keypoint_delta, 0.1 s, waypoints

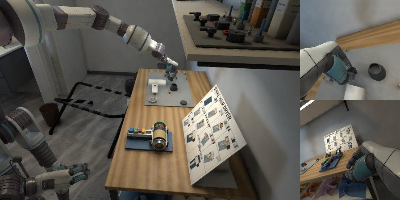R -272 661 481, 40 50 77, 92 -25 -32, 6, tips 22 45 153, 30 71 155, 6 71 154. L 179 651 1310, 1 100 0, -87 1 -49, 6, tips 21 -38 153, 24 -75 155, 9 -55 83. Base. Camera 728, 1 56 83, 100 -2 0

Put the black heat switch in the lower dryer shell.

R501500500495502501503500498t500501499i500500500m500500500 L500501500505500504495500498t501496499i501504499m500501501 B500500500
